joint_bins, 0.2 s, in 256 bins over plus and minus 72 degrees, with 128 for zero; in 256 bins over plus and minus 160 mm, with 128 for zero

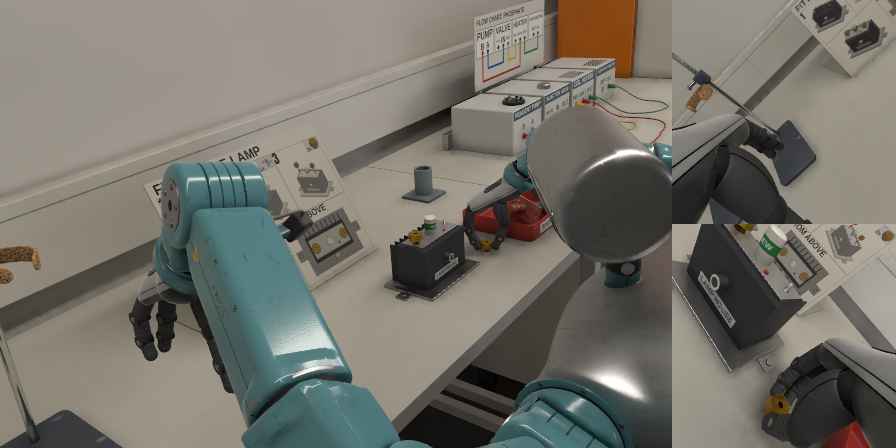R joints 134 82 -104 111 91 -64 11, 536 -383 19, 0 0 -100, 95 32 0, 18, tips 15 31 124, 23 64 125, 6 63 125. L joints 38 119 18 107 117 -81 23, 429 398 232, 0 0 -100, -100 0 0, 96, tips 15 12 123, 21 -106 124, 4 -106 125. Torso joints 140. Base. Camera -79 705 603, 63 -67 -39, -75 -65 -10

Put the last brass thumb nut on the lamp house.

130 126 131 124 135 124 120 7 128 128 128 128 128 128 128 128 128 128 128 128 128 128 128 128 255 128 128 128 128 128 128 128 128 128 128 128 128 128
